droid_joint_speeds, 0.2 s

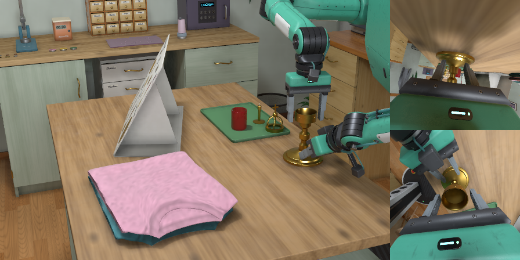R joints 97 -17 -95 85 -83 84 2, 397 251 129, 0 0 -100, 99 15 0, 74. L joints 74 94 -110 134 111 -19 -56, 381 282 33, 36 -71 -61, 89 45 0, 45. Torso joints 570. Camera 639 1604 646, 4 -92 -38, -100 -4 -2

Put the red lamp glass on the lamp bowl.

[0.05, 0.00, 0.06, -0.01, 0.04, 0.05, -0.09, 0.38, 0.00, 0.00, 0.00, 0.00, 0.00, 0.00, 0.00, 0.59, 0.000]
